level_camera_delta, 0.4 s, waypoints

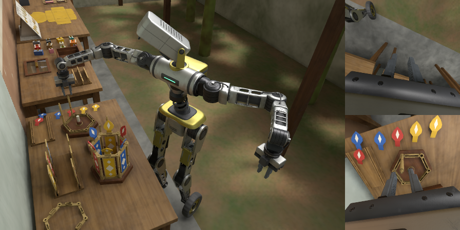R -612 1009 1413, 0 100 0, 91 0 41, 29. L 431 891 732, 0 100 0, 59 0 -81, 27. Base. Camera 1233, 3 63 77, 100 -5 0

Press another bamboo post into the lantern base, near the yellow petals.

R548476469500499500500 L500500500499500501500 B500500501
